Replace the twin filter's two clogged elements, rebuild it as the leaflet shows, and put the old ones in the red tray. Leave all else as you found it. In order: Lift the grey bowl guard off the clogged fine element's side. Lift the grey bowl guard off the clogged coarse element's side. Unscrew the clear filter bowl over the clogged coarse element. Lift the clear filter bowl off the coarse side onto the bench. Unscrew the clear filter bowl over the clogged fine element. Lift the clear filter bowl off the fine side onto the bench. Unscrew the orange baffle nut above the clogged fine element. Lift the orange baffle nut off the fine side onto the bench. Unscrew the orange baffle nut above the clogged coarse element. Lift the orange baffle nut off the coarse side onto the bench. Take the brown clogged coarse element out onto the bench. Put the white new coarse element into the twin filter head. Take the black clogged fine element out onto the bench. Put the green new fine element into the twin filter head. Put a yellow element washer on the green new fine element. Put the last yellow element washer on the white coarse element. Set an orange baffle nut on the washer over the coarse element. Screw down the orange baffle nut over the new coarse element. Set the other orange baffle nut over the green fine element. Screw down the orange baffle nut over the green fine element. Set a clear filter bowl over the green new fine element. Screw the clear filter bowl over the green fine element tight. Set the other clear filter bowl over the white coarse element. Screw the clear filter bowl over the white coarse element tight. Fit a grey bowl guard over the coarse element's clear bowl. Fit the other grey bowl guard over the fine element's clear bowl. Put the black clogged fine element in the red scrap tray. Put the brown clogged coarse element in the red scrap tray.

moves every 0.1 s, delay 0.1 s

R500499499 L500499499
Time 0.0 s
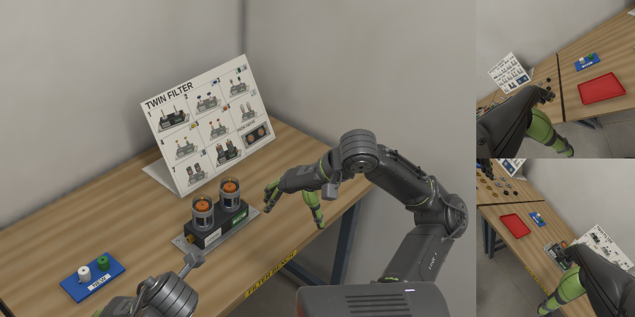C538 R528691443501600499411501545096t515488623i521606624m504606625r487607622l472604602e606692443 L451706381501600500589499454096t515512623i521394624m504394625r487393622l472396602e439670302

hold
Ri501500500r500489501l500498501
Ri502500500m501500500r500458494l502476507
Ri502500500m502500500r502437467l506446496
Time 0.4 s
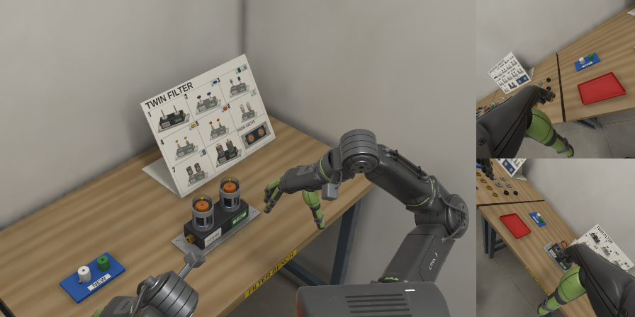C538 R528691443501600499411501545096t515488623i522605624m504606625r487588622l472597606e606692442 L451705381501600500589499454096t515512623i521394624m504394625r487393622l472396602e439670302

Rm502500500r503451448l507440468
Rr502479458l505463455
Rl501490466
hold
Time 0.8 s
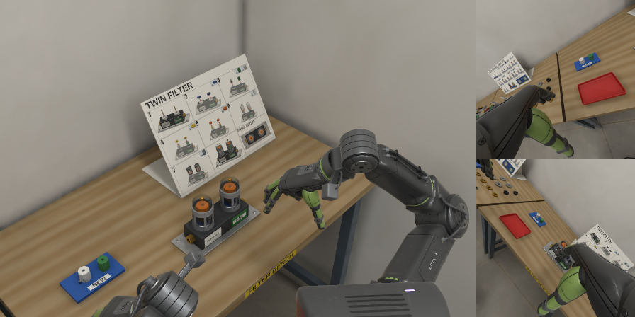C538 R528691443501600499411501545096t515488623i523606624m506606625r490539571l478538564e606692442 L451705381501600500589499454096t515512623i521394624m504394625r487393622l472396602e439670302

Rr500500498l500502495
Rr500500498l500501497
Rr500500498l501500498 Li501500500r500511501l500502501
Rr500500498 Li502500500m501500500r500542494l502524507
Rr500500498 Li502500500m502500500r502563467l506554496
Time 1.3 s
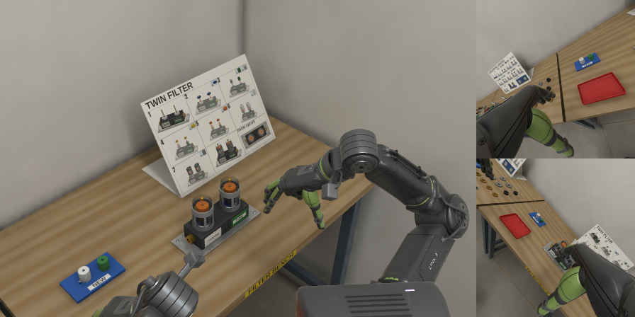C538 R528691443501600499411501545096t515488623i523606624m506606625r490539568l479539560e606692442 L451705381501600500589499454096t515512623i522395624m504394625r487401622l472398604e439670302

Lr503549448l507560468
Rr500501499 Ll505537455
Ll501510466
hold
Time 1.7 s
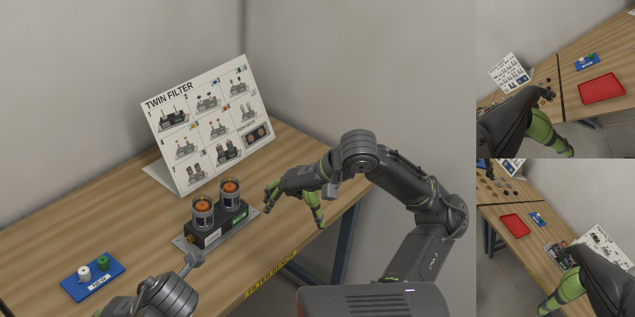C538 R528691443501600499411501545096t515488623i523606624m506606625r490540567l479539560e606692442 L451705381501600500589499454096t515512623i523394624m506394625r490460571l479462566e439670302

Lr500500498l500498495
R499497499 L500498499r500499496l501499497
R499492499e500494500 L500493499e500494501
R499486499e502486499 L499486499r500500498l500500499e500486501
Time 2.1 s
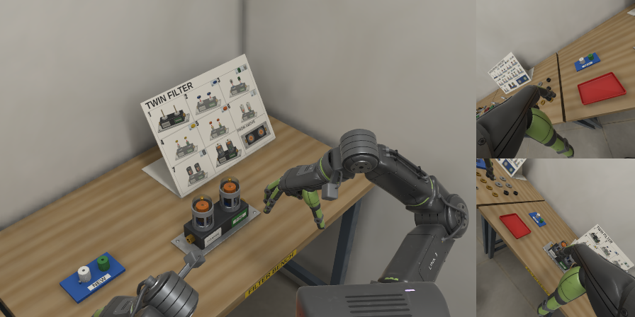C538 R528691443500600499411501545096t515488623i523606624m506606625r490540567l479539560e606691443 L452705381501600500589499454096t515512623i523394624m506394625r490460568l479461560e439669302

R500480498e503479498 L499480499r500500499e500480501
R500475498e499478501 L500476498e501477501
R500470498e491480506 L500472498e502476501
R499474499e494481505 L500475499e501478501
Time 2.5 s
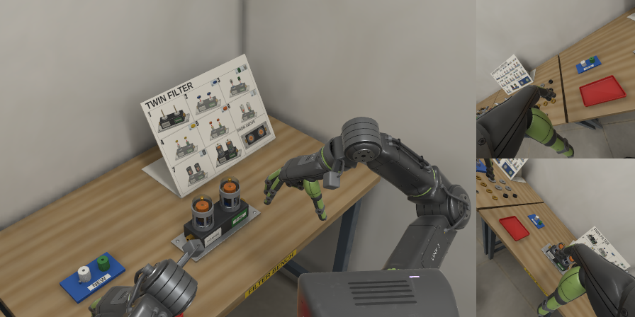C538 R528682443501600499411501545096t515488623i523606624m506606625r490540567l479539560e604683444 L451696381501600500589499454096t515512623i523394624m506394625r490460566l479461560e439660302

R499477499e498480501 L500477500e501478501
R499479499e501479499 L500479499e500479501
R500479498e502478498 L500479498e500479501
R500478498e503478498 L500479499e500479501
